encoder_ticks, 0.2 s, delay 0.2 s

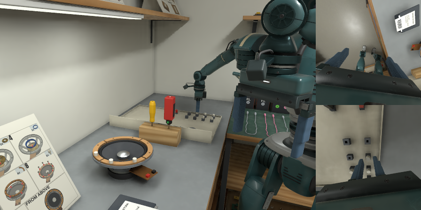R joints 84 137 -130 67 115 -53 -37, -146 -693 50, 0 0 -100, -69 -72 0, 28. L joints 102 32 -83 96 -79 102 -115, 457 120 336, 0 0 -100, 0 -100 0, 110. Torso joints 466. Base. Camera 852 353 524, -53 -79 -30, -83 55 2
2999,3612,574,2814,3362,1448,1632,28,3205,2416,1100,3139,1153,3204,743,110,466,0,0,2048

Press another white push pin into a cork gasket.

3021,3606,555,2799,3357,1455,1629,28,3205,2416,1100,3139,1153,3204,743,110,466,0,0,2048
